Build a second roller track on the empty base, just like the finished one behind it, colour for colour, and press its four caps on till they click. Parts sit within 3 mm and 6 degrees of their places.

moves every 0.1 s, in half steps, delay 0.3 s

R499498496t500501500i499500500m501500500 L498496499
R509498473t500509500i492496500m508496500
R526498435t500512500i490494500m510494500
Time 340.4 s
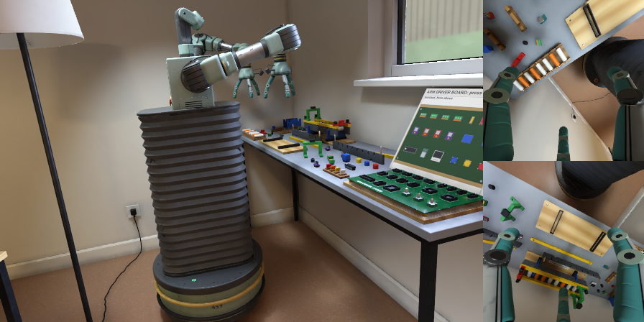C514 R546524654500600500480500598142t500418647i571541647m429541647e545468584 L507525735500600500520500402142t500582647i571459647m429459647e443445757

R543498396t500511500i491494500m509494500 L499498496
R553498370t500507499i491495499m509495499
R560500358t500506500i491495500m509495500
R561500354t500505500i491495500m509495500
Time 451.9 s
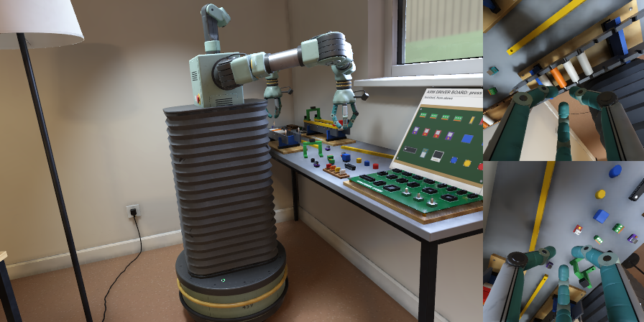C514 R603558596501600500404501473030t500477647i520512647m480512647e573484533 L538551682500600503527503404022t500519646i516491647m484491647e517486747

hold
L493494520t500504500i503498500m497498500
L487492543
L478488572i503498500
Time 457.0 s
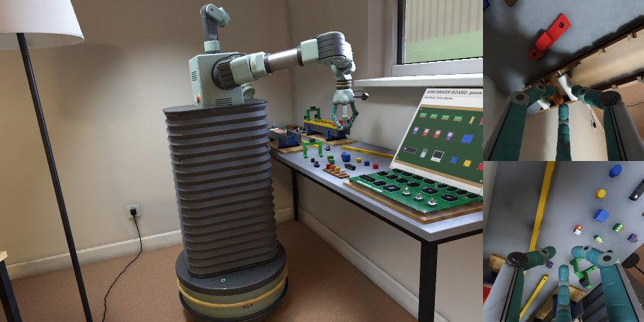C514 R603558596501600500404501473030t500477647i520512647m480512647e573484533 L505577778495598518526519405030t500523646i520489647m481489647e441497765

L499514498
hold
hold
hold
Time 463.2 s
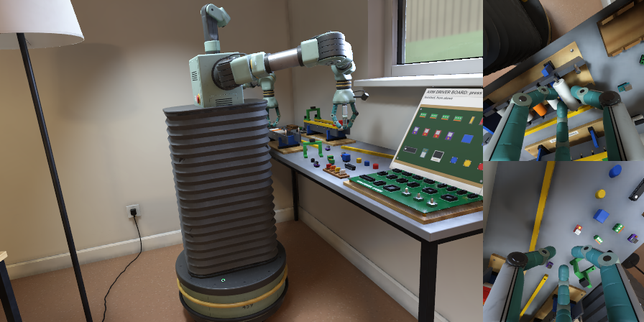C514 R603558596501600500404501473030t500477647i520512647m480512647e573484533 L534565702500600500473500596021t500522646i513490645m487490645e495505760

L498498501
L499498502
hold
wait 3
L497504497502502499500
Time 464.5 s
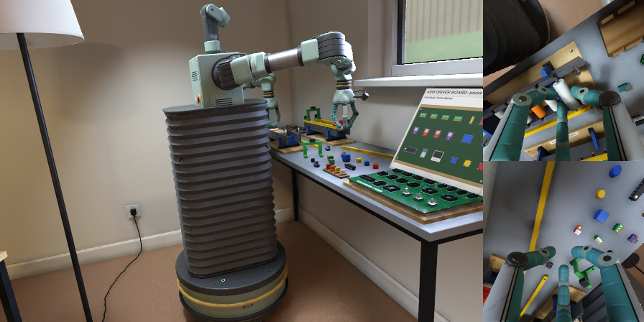C514 R603558596501600500404501473030t500477647i520512647m480512647e573484533 L534567702500600501474500596021t500522646i513490645m487490645e495505760

L498512499
L499508498
hold
L498502499
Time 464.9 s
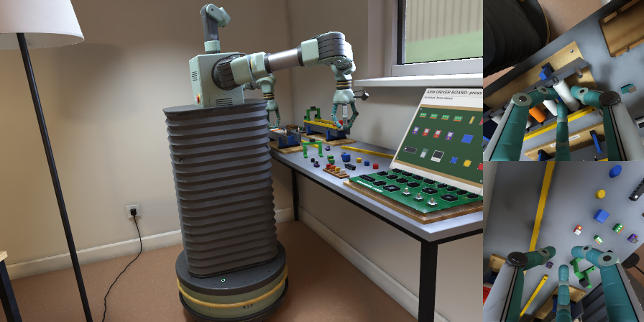C514 R603558596501600500404501473030t500477647i520512647m480512647e573484533 L534569702500600501475499597021t500522646i513490645m487490645e495507759

hold
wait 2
Lt500496499i502501500m499502499
Lt500499499i505500501m496500500
Lt500502500i508498502m492498501
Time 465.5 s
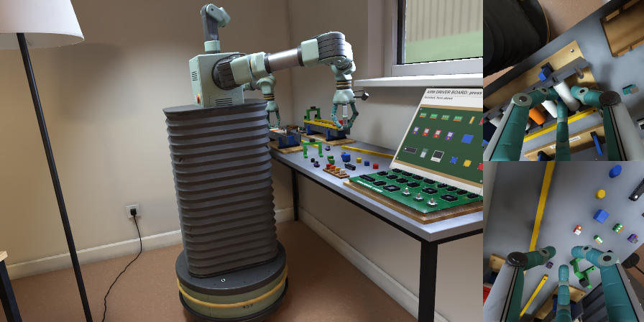C514 R603558596501600500404501473030t500477647i520512647m480512647e573484533 L534570702500600501475500597020t500522646i513490644m487490645e495508759

Lt500503500i509497502m491497502
Lt500503500i510497502m491497502
Li512497503m490497503
L498492499i513496504m489497503
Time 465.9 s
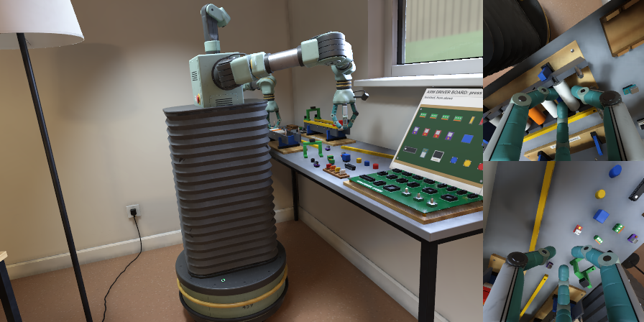C514 R603558596501600500404501473030t500477647i520512647m480512647e573484533 L534570702500600500475500597022t500523646i513490644m486490644e495508759

L498474499i514496504m488496503
L494450508t500499500i515496504m488496503
L485426523499502498500i513497503m490497502
L472414551498504494500i509498502
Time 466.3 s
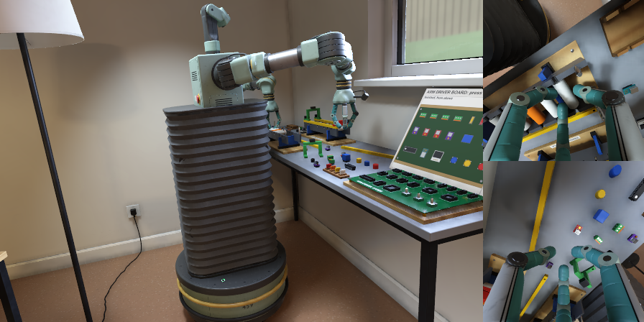C514 R603558596501600500404501473030t500477647i520512647m480512647e573484533 L534570702501600500475500597027t500526646i515489644m483489645e495507759

L456418582496508493500i497501499m503501499
L439434607494510491500i493502498m506502499
L427452623493510489500
L415468626493512487500i496501499
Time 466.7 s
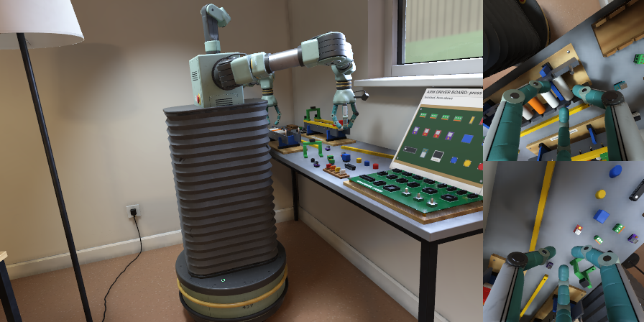C514 R603558596500600500404500473030t500477647i520512647m480512647e573484533 L533561704501600500475500597044t500525646i530485648m472485648e491502761

L405480625494512487500
L392488616494512485500
L383494605494512485500
L372502594494512485500e293478439
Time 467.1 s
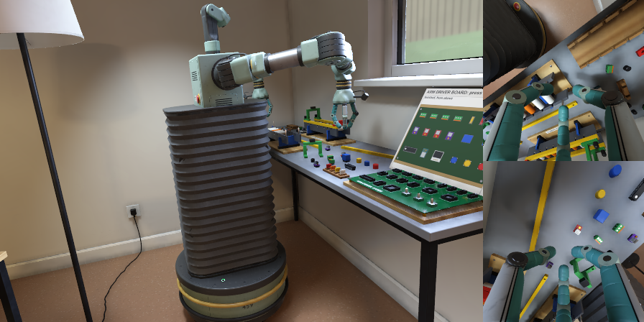C514 R603558596501600500404501473030t500477647i520512647m480512647e573484533 L523553721506600496480505598036t500525646i523487646m477487647e464497767

L364510581494514485500e310482422
L358520566494514487500e321490411
L357530554494512485500
L360548543496512486500
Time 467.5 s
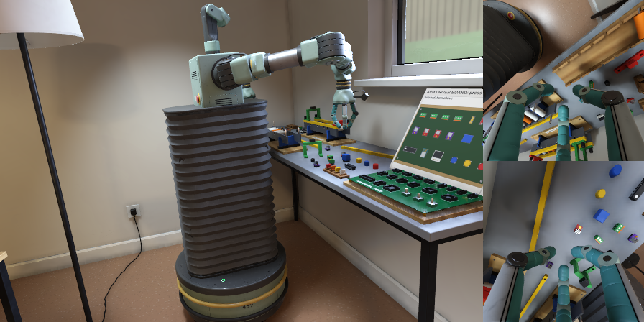C514 R603558596501600500404501473030t500477647i520512647m480512647e573484533 L507552738513599492487510599036t500525646i523487646m477487647e431493762

L369568535496510486500
L389584525497510490500
L419594515498508492500e448520452
L449582509
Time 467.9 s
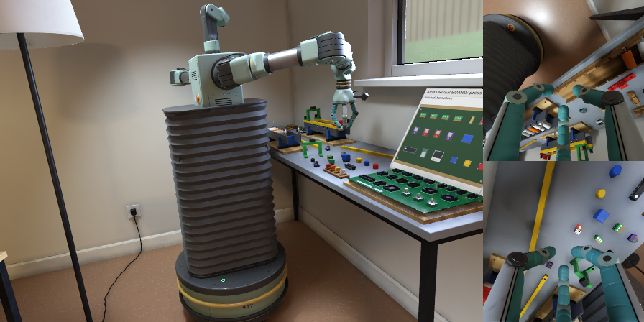C514 R603558596501600500404501473030t500477647i520512647m480512647e573484533 L486556748520597488495514599036t500525646i523487646m477487647e405491748

L474554503
L488526501
hold
hold
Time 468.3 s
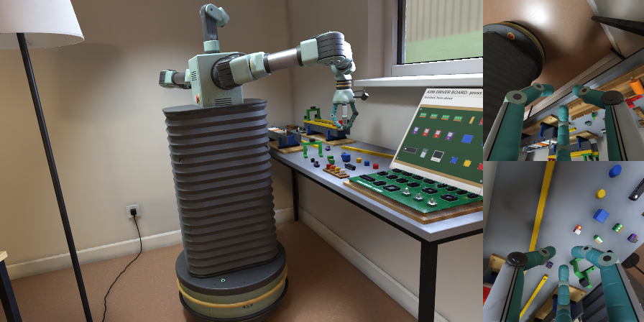C514 R602558596501600500404501473030t500477647i520512647m480512647e573484533 L472570751524596485500516599035t500525646i523487646m477487647e394493738

hold
hold
hold
L499496496499500498500
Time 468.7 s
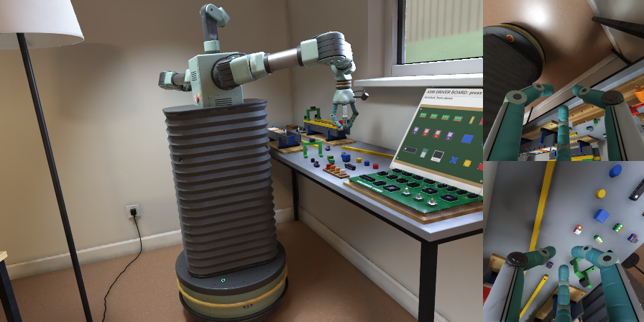C514 R603558596501600500404501473030t500477647i520512647m480512647e573484533 L471573752524596485501515599035t500525646i523487646m477487647e394494738

hold
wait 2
L499498498
hold
hold
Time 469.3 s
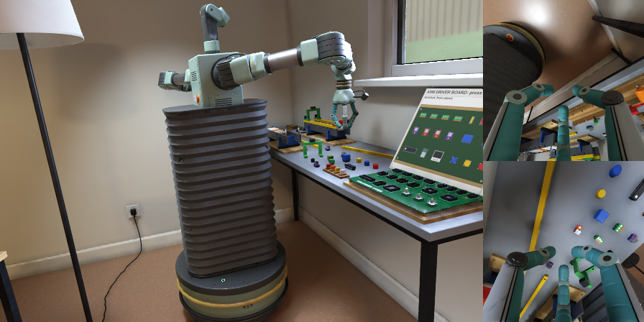C514 R603558596501600500404501473030t500477647i520512647m480512647e573484533 L471573751525596485501516599035t500525646i523487646m477487647e393494737

R476498471500504500500
R452498442502508499500
R427498412502514499500
R412498395504518501500
R404498387502522501500
R401500383502526501500
R400500382502528501500
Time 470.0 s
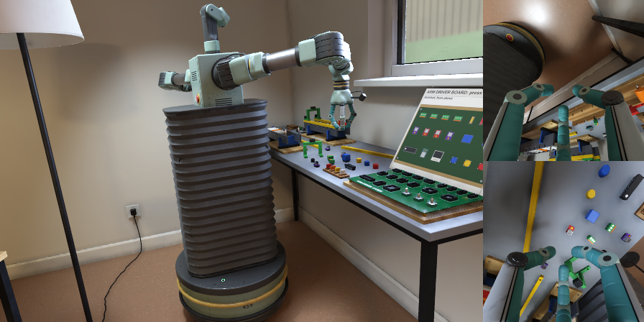C514 R598558590501600500403501476030t500477647i520512647m480512647e569484526 L471573752525596485501516599035t500525646i523487646m477487647e393494737

R398502380503530503500
R398502380503532503500
R398502380503532503500
R400500382503532503500
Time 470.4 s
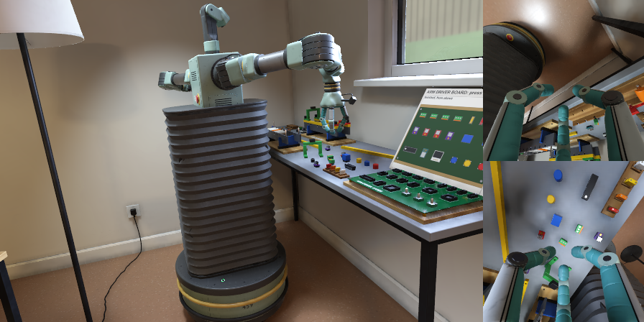C514 R583558573501600502401501488030t500477647i520512647m480512647e556486508 L471573751525596485501516599035t500525646i523487646m477487647e393494737

R398502382503532503500
R400502382502530501500
R398504382502530501500e309558443
R400506382502530501500e305558460
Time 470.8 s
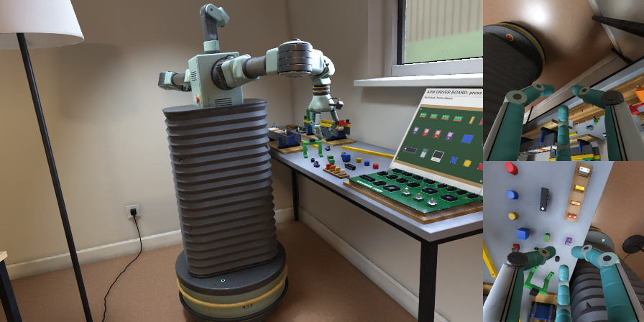C514 R568558554500600504400500505030t500477647i520512647m480512647e535492491 L471573751525596485501516599035t500525646i523487646m477487647e393494737

R399506384503530503500e306556479
R399508384503528503500
R401512385501524504500
R410518395501520504500
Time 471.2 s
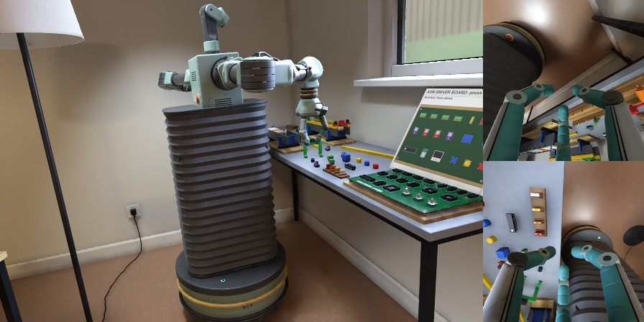C514 R554559536500600506402499521030t500477647i520512647m480512647e506500481 L471573751525596485501516599035t500525646i523487646m477487647e394494737

R425522412501514502500
R449516439
R470510466498506501500e453502510
Re483504505
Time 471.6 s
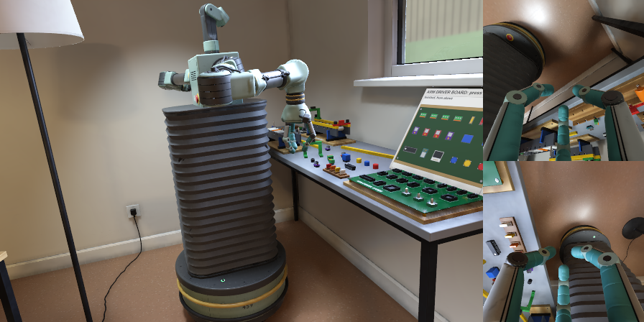C514 R539561519500600507406497534030t500477647i520512647m480512647e478505481 L471573751525596485501516599035t500525646i523487646m477487647e394494738

hold
hold
hold
hold
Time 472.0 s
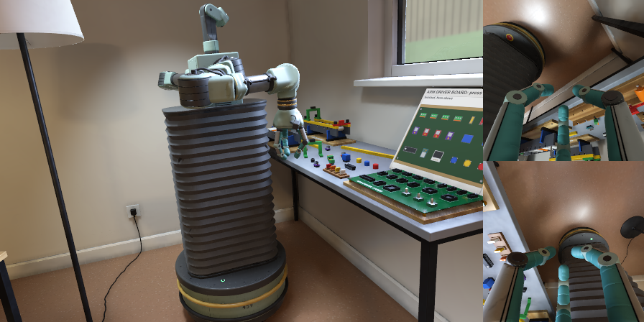C514 R532563512500600507408497538030t500477647i520512647m480512647e467505483 L471573751525596485501516599035t500525646i523487646m477487647e394494738

hold
R502500499
hold
R504500499
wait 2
R500498500
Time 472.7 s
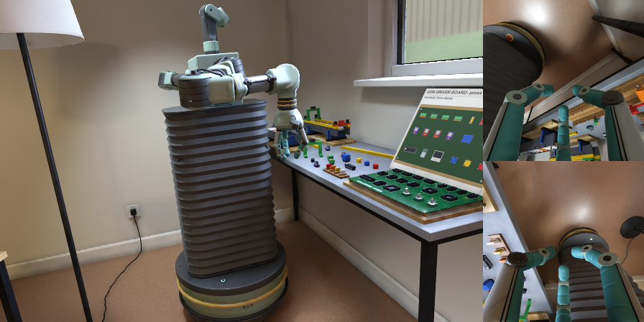C514 R532563512499600507408497538030t500477647i520512647m480512647e467506483 L471573751525596485501516599035t500525646i523487646m477487647e394494738

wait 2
L500488500506516500500t500499500i499500500m502501500
L498478499512536499500t500496499i495503498m506503498
L498474499518558497500t500499500i499500500m501501500
L496478499522574496500t500496499i495503499m505503498
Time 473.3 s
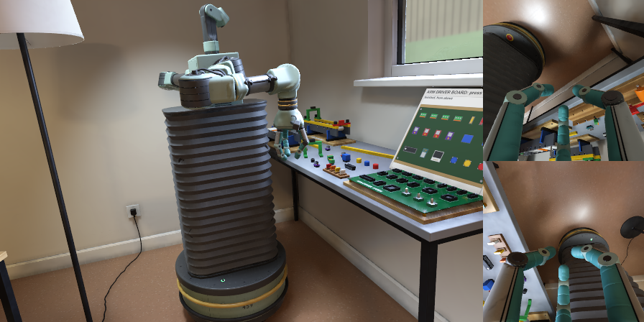C514 R533563512499600507408497538030t500477647i520512647m480512647e468506483 L471573751525596485501516599035t500525646i523487646m477487647e394494738

L496484499524584496500t500500501i500500501m499500501e510472508
L496488499524590496500t500498500i498501500m502501500e513474509
L498492499524592496500t500501501i501499501m498499501e508476508
L498492499524594498500e511474510
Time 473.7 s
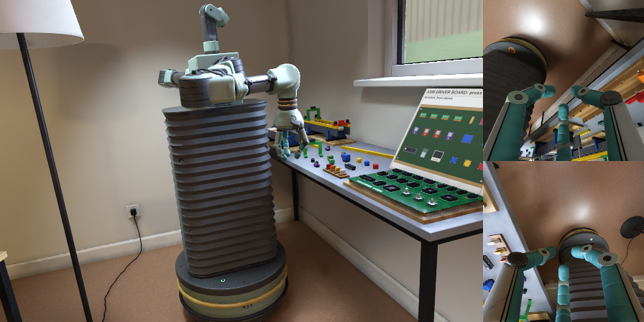C514 R533563512499600507408497538030t500477647i520512647m480512647e468506483 L470570751523596486524508597029t500522646i520489646m481489646e394491738

L498494499522594498500
L498494499522594498500
L498496499520594499500
L496496499518594499500e513474509
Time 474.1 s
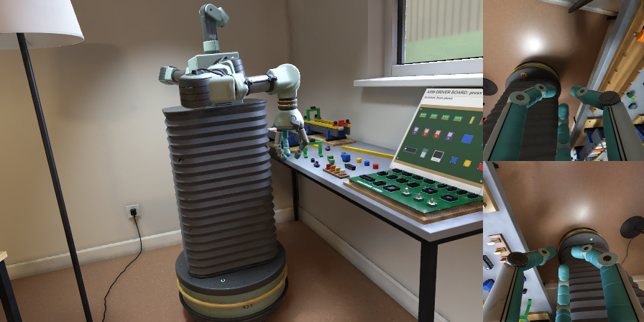C514 R533563512499600507408497538030t500477647i520512647m480512647e468505483 L470569751519598489565496575028t500522647i519489646m481489646e396487739

L496496499519594501500
L496496499517596502500
L496496499515596502500
L496496499515596502500e521476511
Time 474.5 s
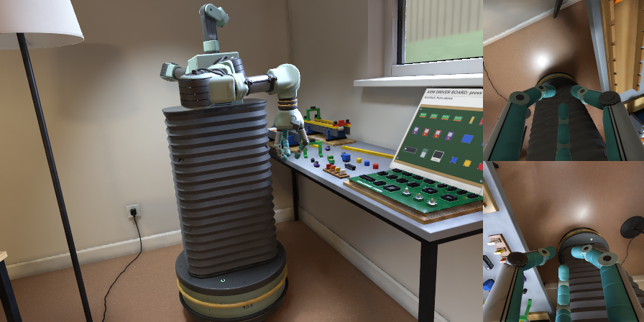C514 R533563512499600507408497538030t500477647i520512647m480512647e468505483 L469568751515599492593489535029t500522647i519489647m480489646e398482741

L496496501513596503500
L496496501513596503500
L496498501511596503500
L496498499512596505500e521480511
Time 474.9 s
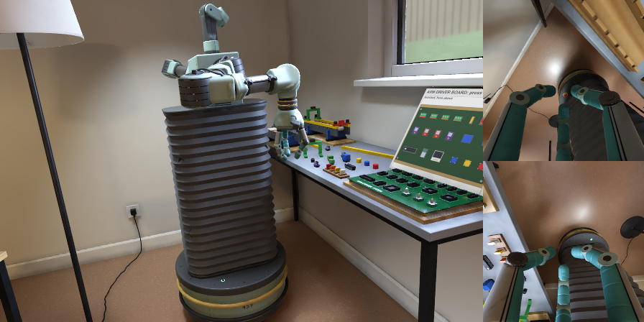C514 R533563512499600507408497538030t500477647i520512647m480512647e468505483 L468568751510599494598489485029t500522647i519489647m480489646e401478743

L498498499510596506500
L496498499508594506500
L496498499508590506500
L494498500506582507500
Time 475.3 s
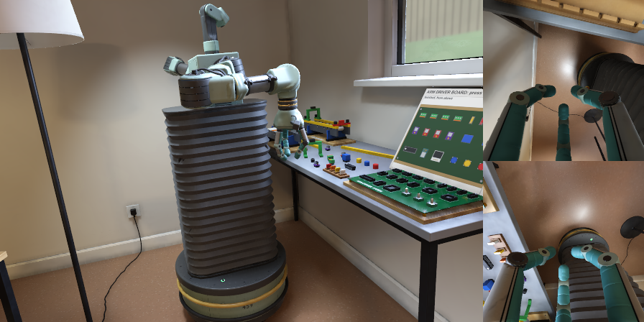C514 R533563512499600507408497538030t500477647i520512647m480512647e468505483 L468568751506600497579494439029t500522647i519489647m480489646e404474744

L496498499503560505500
hold
hold
hold
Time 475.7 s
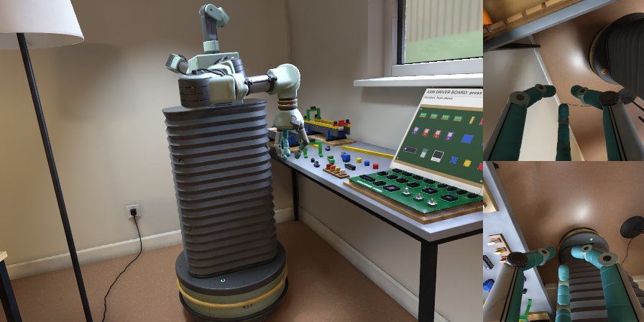C514 R533563512499600507408497538030t500477647i520512647m480512647e468505483 L467568751502600500542499409029t500522647i519489647m480489646e408471746

hold
hold
L500498500
hold
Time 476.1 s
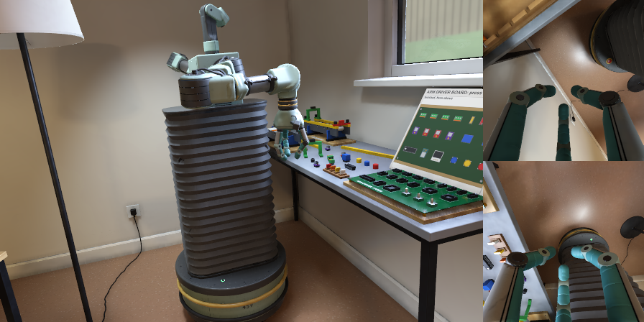C514 R533563512499600507408497538030t500477647i520512647m480512647e468505483 L467568751500600500527500404029t500522647i519489647m480489646e409469747

hold
L501500502
hold
hold
L498498501
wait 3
L525498524502500499500e517518516
L553500552506500500500e536532534
L581500580511500501500e563546552
L600502598516500504500e580554561
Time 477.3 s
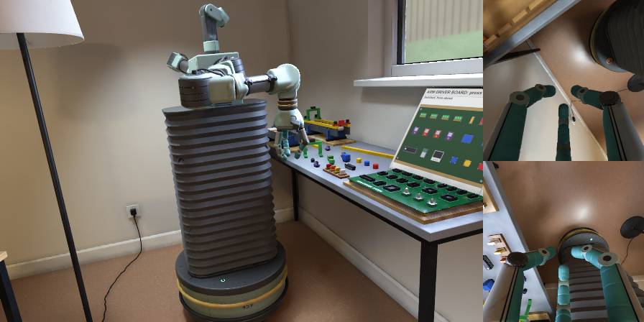C514 R533563512499600507408497538030t500477647i520512647m480512647e468505483 L467568752500600500527500404029t500522647i519489647m480489646e409470747

L609504606518500506500e591562563
L612506609520500505500e592570558
L614510609519500503500
L609516606518502504500
